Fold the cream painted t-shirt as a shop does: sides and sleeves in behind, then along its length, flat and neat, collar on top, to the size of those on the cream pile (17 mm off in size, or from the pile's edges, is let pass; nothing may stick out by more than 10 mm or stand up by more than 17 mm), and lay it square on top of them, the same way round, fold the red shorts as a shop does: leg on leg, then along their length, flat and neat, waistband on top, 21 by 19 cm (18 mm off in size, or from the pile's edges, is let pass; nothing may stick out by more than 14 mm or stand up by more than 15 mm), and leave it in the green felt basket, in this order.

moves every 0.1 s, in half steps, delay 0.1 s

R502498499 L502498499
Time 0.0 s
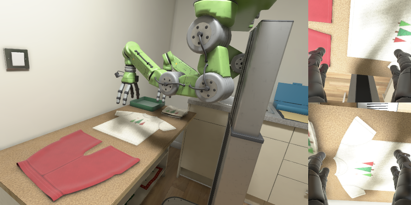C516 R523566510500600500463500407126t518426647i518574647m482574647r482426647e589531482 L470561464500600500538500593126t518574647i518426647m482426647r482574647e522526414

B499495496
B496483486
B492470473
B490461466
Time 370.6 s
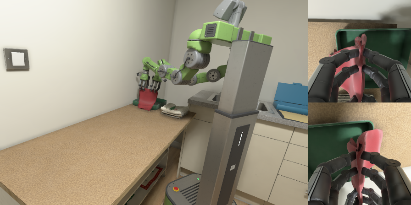C516 R506577608481597487453479414002t518489645i518507643m482509644r482490645e582539579 L481577622491599507547498588001t519511645i518494643m482493644r482511645e526526551

R490460475496500502500 L490460475496500502500
R493460477495500501500 L491460476
R495456481 L493458481496502500500
R498454485 L496456484
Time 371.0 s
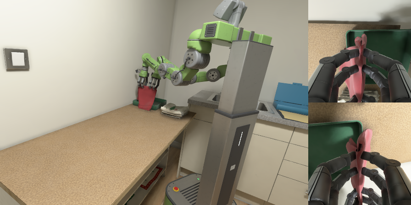C516 R504570603480597484454477415002t518489645i518507643m482509644r482490645e580535579 L478569617490599505547500588001t519511645i518494643m482493644r482511645e525522549

R497454489499500502500 L497452489497500501500
R500456493 L500456493e494482506
R503462495 L502460497
R504468498 L504470498
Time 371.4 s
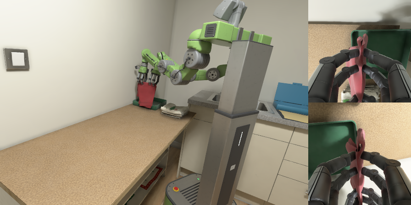C516 R502562601479596484454476415002t518489645i518507643m482509644r482490645e579531578 L477562615490599504548501588001t519511645i518494643m482493644r482511645e525518550

R505476499 L502478497
R505484499 L504486498
hold
hold
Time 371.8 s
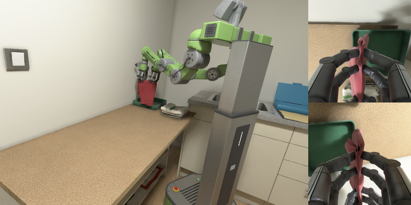C516 R502557601479596484454476415002t518489645i518507643m482509644r482490645e578528579 L477557615490599504548501588001t519511645i518494643m482493644r482511645e524515550

hold
hold
hold
hold
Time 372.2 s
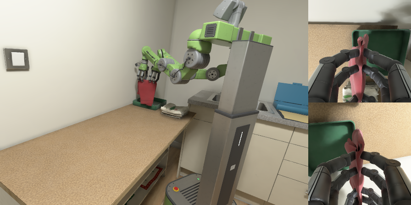C516 R502557601479596484454476415002t518489645i518507643m482509644r482490645e578528579 L477557615491599504548501588001t519511645i518494643m482493644r482511645e524515550

hold
hold
hold
hold
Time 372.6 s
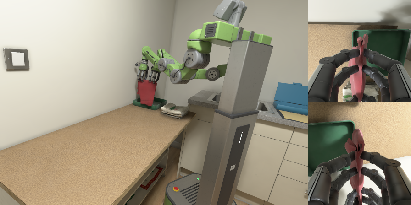C516 R502557601479596484454476415002t518489645i518507643m482509644r482490645e578528579 L477557615490599504548501588001t519511645i518494643m482493644r482511645e524515550

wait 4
R504492500 L503492499
R506486501 L504488500
R509480505 L507482504
R511478509 L511478509
R512480514 L513480513
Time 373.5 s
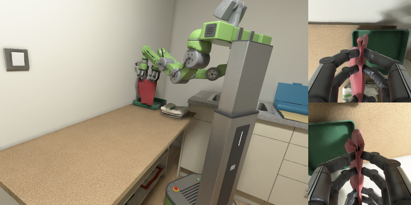C516 R503555602479596484454476415002t518489645i518507643m482509644r482490645e578527579 L477555616490599504548501588001t519511645i518494643m482493644r482511645e524513551

R516486517 L516488517
R518492520503500499500 L516494519
R517496522 L515496521
R516502519 L515502518502500501500
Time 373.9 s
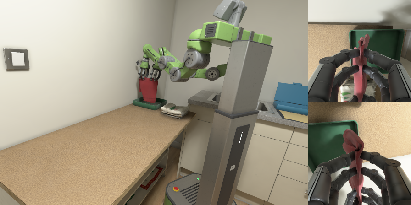C516 R505553606479597484454476414002t518489645i518507643m482509644r482490645e579525581 L480553619491599503548502588001t519511645i518494643m482493644r482511645e525511553

R515510514501502498500 L512510514
R511512509 L511510509503500499500
R509508505 L509508505503500499500
R506502501 L506504501
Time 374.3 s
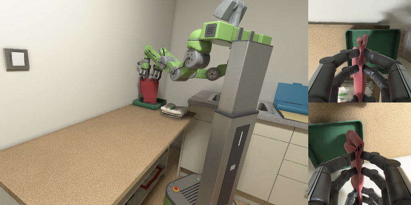C516 R507555609480597485453477415002t518489645i518507643m482509644r482490645e580526583 L482554623491599504547500588001t519511645i518494643m482493644r482511645e525512555

R505500499
hold
hold
hold
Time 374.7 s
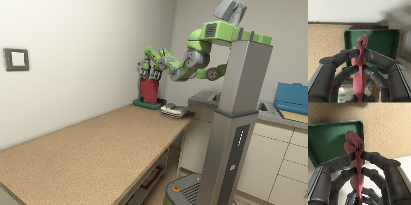C516 R507555610480597485453478415002t518489645i518507643m482509644r482490645e580527583 L482555623491599505548500588001t519511645i518494643m482493644r482511645e526512555

hold
hold
hold
hold
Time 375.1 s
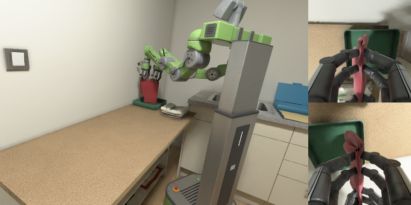C516 R507555610480597485453478415002t518489645i518507643m482509644r482490645e580527583 L482555623491599505548500588001t519511645i518494643m482493644r482511645e526512555

hold
hold
hold
hold
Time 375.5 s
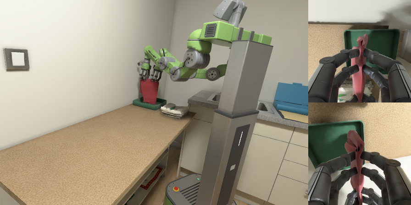C516 R507555610480597485453478415002t518489645i518507643m482509644r482490645e580527583 L482555623491599505548500588001t519511645i518494643m482493644r482511645e526512555

hold
hold
hold
hold
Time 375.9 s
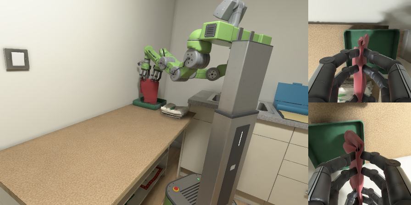C516 R507555610480597485453478415002t518489645i518507643m482509644r482490645e580527583 L482555623491599505548500588001t519511645i518494643m482493644r482511645e526512555

hold
hold
R504496498 L502498497
R503494495 L501496494
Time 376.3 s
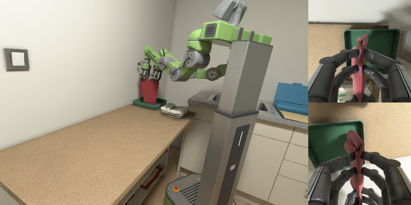C516 R507555610480597485453478415002t518489645i518507643m482509644r482490645e580526583 L482555623491599505548500588001t519511645i518494643m482493644r482511645e525512555

R502492492 L499494490
R500492488 L498492487
R498490485 L497490486
R496488484 L496488484
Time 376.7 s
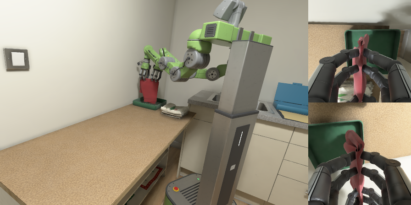C516 R506554609480597485453478415002t518489645i518507643m482509644r482490645e580526582 L481554622491599505548500588001t519511645i518494643m482493644r482511645e525512554

R498488485 L496488484
R500492488 L497492486
R501494491 L501494491
L501496494
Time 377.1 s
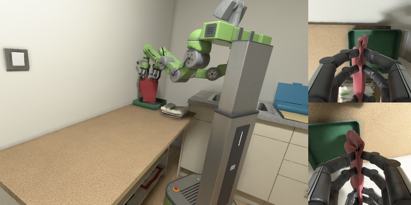C516 R505553606480597485453478415002t518489645i518507643m482509644r482490645e578525581 L479553619491599505548500588001t519511645i518494643m482493644r482511646e525512552

R505496496
hold
hold
hold
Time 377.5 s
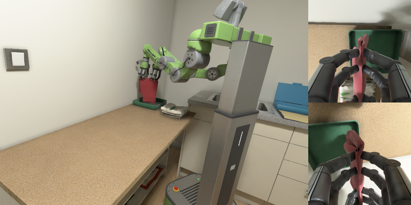C516 R505552605480597485453478415002t518489645i518507643m482509644r482490645e578525580 L479552619491599505548500588001t519511645i518494643m482493644r482511646e525512552

hold
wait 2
R505504499e498508503 L504506498e498508503
R505520499e498522503 L504520498e498522503
R504538500e498538503 L504538498e498540503
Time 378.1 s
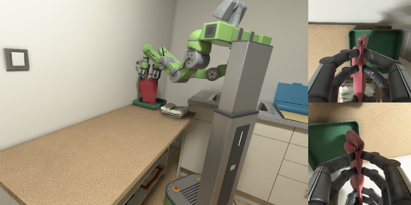C516 R505555605480597485453478415002t518489645i518507643m482509644r482490645e578527580 L479555619491599505548500588001t519511645i518494643m482493644r482511646e525514552

R503546499e499546502 L503548499e498550503
R503552499e499552502 L503554499e498554503
R504550498e499550502 L503550499e498550503
R505540499e499544502 L504540498e498544503
